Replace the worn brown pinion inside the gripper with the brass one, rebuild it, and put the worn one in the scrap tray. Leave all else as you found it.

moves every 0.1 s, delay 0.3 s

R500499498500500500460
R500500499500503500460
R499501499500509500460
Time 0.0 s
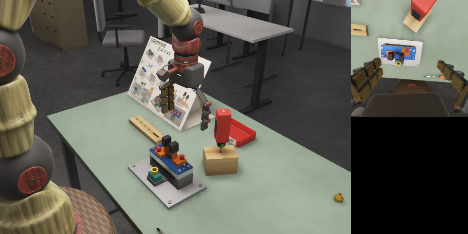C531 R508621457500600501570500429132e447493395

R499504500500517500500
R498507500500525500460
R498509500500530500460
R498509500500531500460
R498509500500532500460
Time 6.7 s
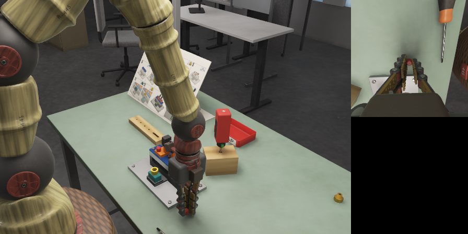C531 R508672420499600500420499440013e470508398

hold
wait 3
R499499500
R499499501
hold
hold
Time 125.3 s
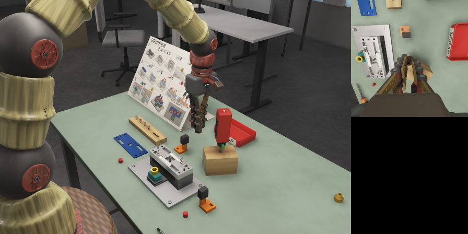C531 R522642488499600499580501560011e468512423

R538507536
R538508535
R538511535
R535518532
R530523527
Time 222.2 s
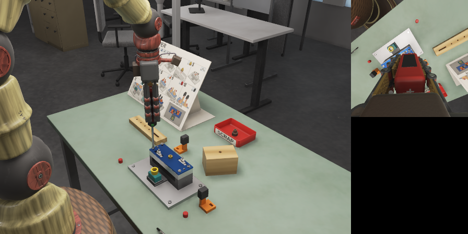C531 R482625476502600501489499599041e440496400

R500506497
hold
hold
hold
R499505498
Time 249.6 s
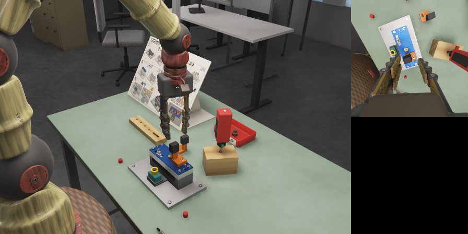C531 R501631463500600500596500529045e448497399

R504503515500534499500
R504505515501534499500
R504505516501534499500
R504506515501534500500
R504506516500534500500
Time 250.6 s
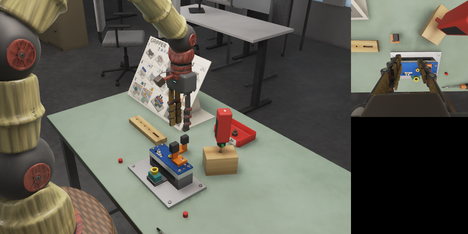C531 R505637481500600499558499418042e456504414

R504508515500534500500
R504508515500534499500
R503509514501534499500
R503510512501535499500
R503511511501535500500
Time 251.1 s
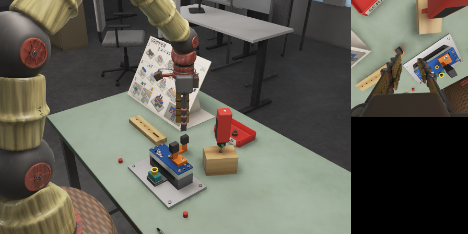C531 R507642490500600499499499400042e459509421

R503512511501534500500
R503513509500533500500
R502514506500531499500
R500514502501523499500
R500511500501514499500
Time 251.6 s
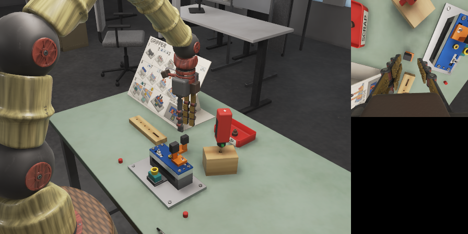C531 R509648497500600500441500419042e462514427

R500506498
hold
hold
hold
R499508499500501501500
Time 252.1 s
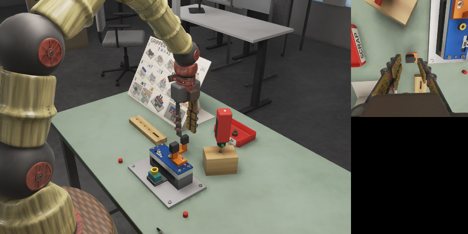C531 R509655498500600500420500440042e464518431

R498517499
R499521498501501500500
R500515499
R499508498
R499502498500500500500
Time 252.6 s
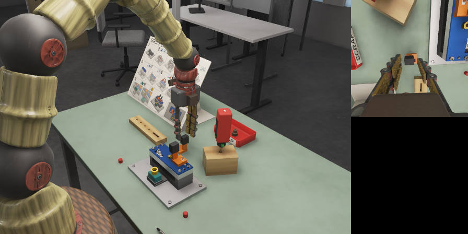C531 R509660498499600499419499441042e466520433

hold
R500498498500500500478
hold
hold
hold
hold
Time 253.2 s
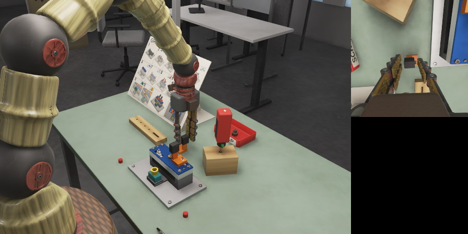C531 R509663498500600500419500441042e466522434

hold
hold
hold
hold
R500498499500500500492
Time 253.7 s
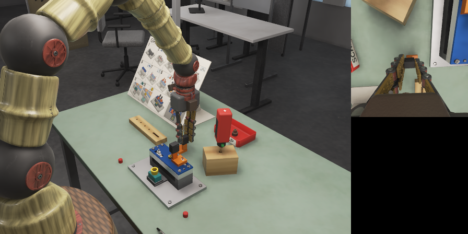C531 R509663498500600500419500441026e466522434

hold
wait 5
R499489498
R499477496
R496462491
R493453484
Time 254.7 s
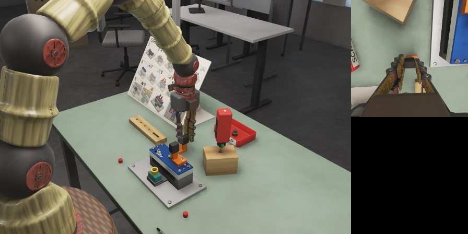C531 R509663498500600500419500441025e466522434

R489450477
R487451472
R486454469499499501500
R485455468
R484457467
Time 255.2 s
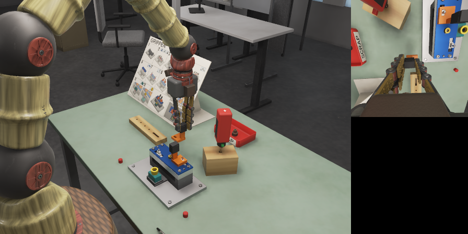C531 R506645493501600501419501441025e459511423

R484459466
R485469468
R486484472
R491507480499499501500
R496525490
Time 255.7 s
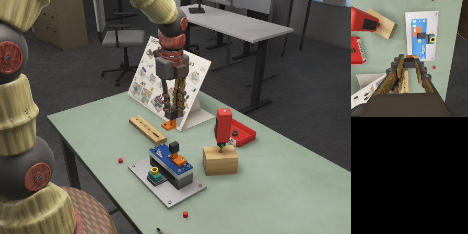C531 R498623476500600501420501441025e447497403

R499534496
R500533498
R499528497
R499520497
R499510498
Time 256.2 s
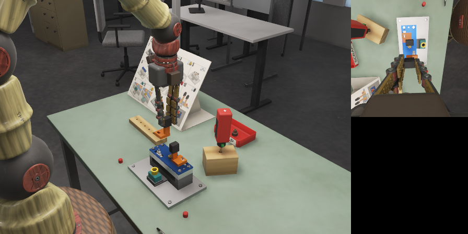C531 R494628468499600500420499440025e445497400

hold
hold
hold
R500500498
R499502498500501500500
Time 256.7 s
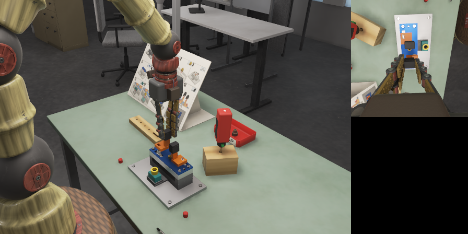C531 R494638468500600500420500440025e448500404

R499503498
R499504499500501499500
R500504499
R500504499
R500503498
R500502498
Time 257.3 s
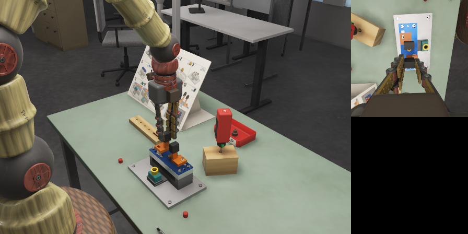C531 R493640468500600500419500441025e448500405

R500502498
R500503499
R500498499
hold
hold
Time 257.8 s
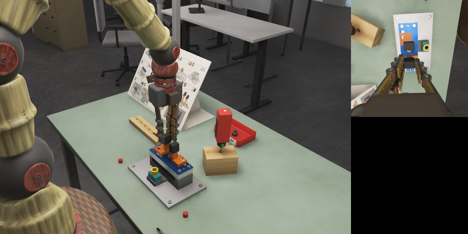C531 R493642468500600500419500441025e449501406

hold
hold
hold
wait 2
R499497498
R500497498
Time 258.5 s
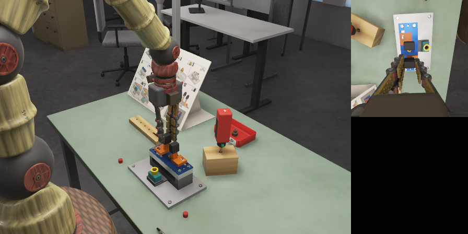C531 R494642468500600500419500441025e449501406

hold
R500500499
R500502499
R500503499
R500503499
R500503498501500500500
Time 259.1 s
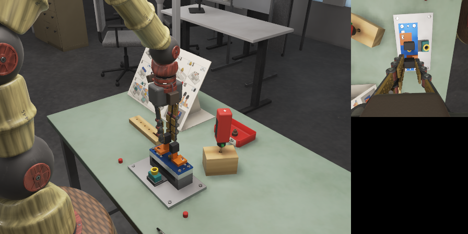C531 R493641468500600500419500441025e449501406

R500503498
hold
hold
hold
hold
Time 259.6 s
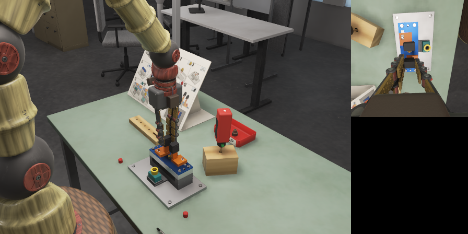C531 R494644468500600500419500441025e450502407

hold
hold
hold
hold
R500499499500500500514
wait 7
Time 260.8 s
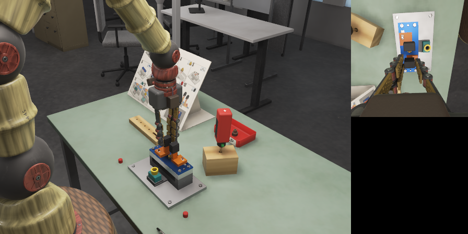C531 R494644468500600500419500441033e450502407

R500498498
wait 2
R500489499
R500478499500500500490
R500468498500499500500
R501465494
R505468484500498501500
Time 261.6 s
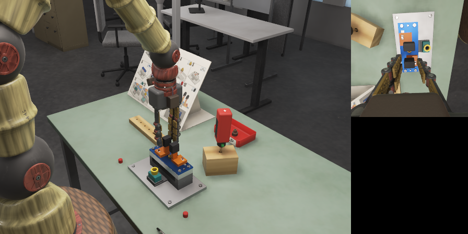C531 R494643468500600500419500441040e450501406

R509477472500497501500
R512495459500496501500
R514511453500495500500
R514522451499495500500
R514526452499495500500
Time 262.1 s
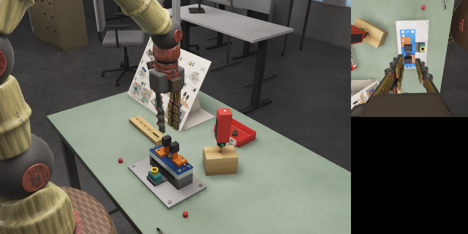C531 R495628462500600501421500438030e444496396

R513529454499495500500
R513532455499495499500
R512535458499495499500
R510539462500495499500
R507544470500495499500
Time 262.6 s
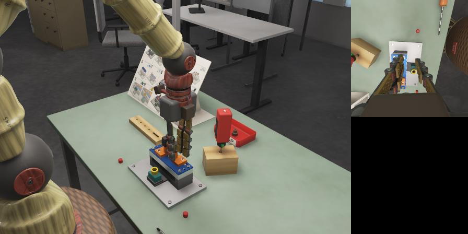C531 R503639438499600501427500432030e446497390

R506546479499495499500
R503538488
R501526495500498499500
R499512498
R498503499
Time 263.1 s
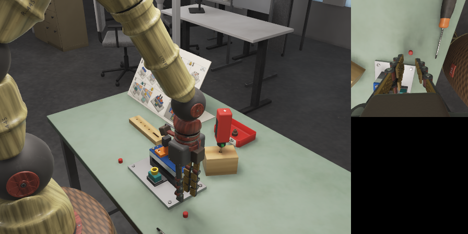C531 R508660421499600501433500426030e460504392

hold
hold
hold
hold
R500499500
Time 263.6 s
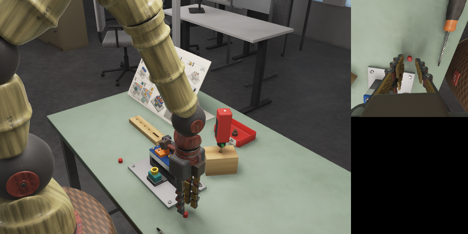C531 R508667420500600501434500425030e464507395

hold
R499499500
hold
hold
hold
R499507498
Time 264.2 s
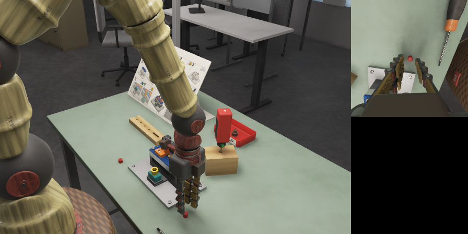C531 R508668421500600501434500425030e464508395

R498515498
R498517498
R499511499
R499505499
hold
hold
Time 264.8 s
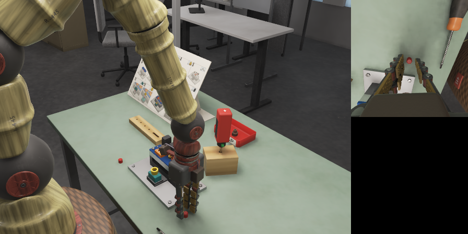C531 R508673420499600500434500425030e468511397

R499498499499500500477
hold
hold
hold
hold
